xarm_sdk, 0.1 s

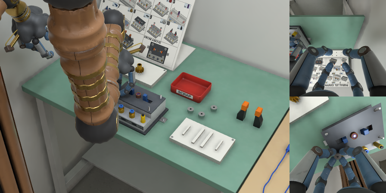R 475 73 81, 0 -1 -100, -88 -48 0, 20, tips 0 -20 178, 20 0 178, 0 20 178, -20 0 178. L 380 304 221, 46 6 -88, -72 61 -33, 50, tips 0 35 179, 35 0 179, 0 -35 179, -34 0 179. Base. Camera -348 -800 1102, 56 50 -66, 67 -74 0
right.set_servo_cartesian([474.9, 72.6, 80.9, 179.9, -0.3, -61.6])
right.set_gripper_position(87)
right.move_thumb(0.0, -19.8, 178.1)
right.move_index(20.1, 0.2, 177.8)
right.move_middle(-0.3, 19.8, 178.4)
right.move_ring(-20.2, 0.4, 178.0)
left.set_servo_cartesian([380.2, 304.1, 220.8, -159.5, 19.2, -123.4])
left.set_gripper_position(217)
left.move_thumb(0.0, 34.8, 179.2)
left.move_index(35.0, 0.0, 178.9)
left.move_middle(0.0, -34.6, 178.9)
left.move_ring(-34.1, 0.0, 178.7)
base.move(0.0, 0.0, 0.0)

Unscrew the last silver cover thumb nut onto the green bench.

right.set_servo_cartesian([475.0, 72.8, 80.6, 179.9, -0.3, -61.6])
right.set_gripper_position(99)
right.move_thumb(0.0, -21.8, 177.1)
right.move_index(22.1, 0.2, 176.8)
right.move_middle(-0.3, 21.8, 177.4)
right.move_ring(-22.2, 0.4, 177.0)
left.set_servo_cartesian([380.3, 304.2, 220.8, -159.6, 19.3, -123.5])
left.set_gripper_position(214)
left.move_thumb(0.0, 34.5, 178.3)
left.move_index(34.9, 0.0, 178.5)
left.move_middle(0.0, -34.4, 178.4)
left.move_ring(-34.4, 0.0, 178.4)
base.move(-0.1, 0.0, 0.0)
